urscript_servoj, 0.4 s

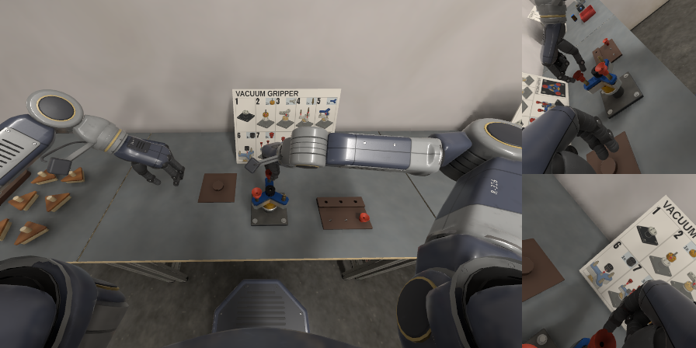R joints 32 93 -90 115 57 -71 68, 451 -27 164, 3 2 -100, 93 37 3, 16, tips 15 25 124, 15 66 125, 7 45 63, -10 43 56, -22 42 51. L joints 77 89 -79 100 124 -83 -61, 390 263 201, 0 0 -100, -9 100 0, 35, tips 16 -22 125, 24 -72 126, 7 -72 125, -10 -40 66, -21 -39 60. Torso joints 559. Base. Head 0 52. Camera 109 1 593, 61 0 -79, 0 -100 0
servoj([0.5650, 1.6232, -1.5689, 2.0072, 0.9976, -1.2405, 1.1817]) # right
rq_move(213) # right
set_thumb([0.015, 0.025, 0.124]) # right
set_index([0.015, 0.066, 0.125]) # right
set_middle([0.007, 0.045, 0.063]) # right
set_ring([-0.010, 0.043, 0.056]) # right
set_little([-0.022, 0.042, 0.051]) # right
servoj([1.3466, 1.5602, -1.3761, 1.7369, 2.1569, -1.4511, -1.0692]) # left
rq_move(162) # left
set_thumb([0.016, -0.022, 0.125]) # left
set_index([0.024, -0.072, 0.126]) # left
set_middle([0.007, -0.072, 0.125]) # left
set_ring([-0.010, -0.040, 0.066]) # left
set_little([-0.021, -0.039, 0.060]) # left
set_torso([0.559])
set_base([0.000, 0.000, 0.0000])
set_head([0.0003, 0.9078])

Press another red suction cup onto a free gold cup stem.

servoj([0.5849, 1.6478, -1.5255, 2.0166, 1.0478, -1.2592, 1.1568]) # right
rq_move(181) # right
set_thumb([0.015, 0.018, 0.124]) # right
set_index([0.015, 0.077, 0.125]) # right
set_middle([0.006, 0.044, 0.073]) # right
set_ring([-0.010, 0.041, 0.062]) # right
set_little([-0.021, 0.039, 0.058]) # right
rq_move(161) # left
set_thumb([0.015, -0.022, 0.125]) # left
set_index([0.024, -0.071, 0.126]) # left
set_middle([0.006, -0.072, 0.125]) # left
set_ring([-0.010, -0.040, 0.065]) # left
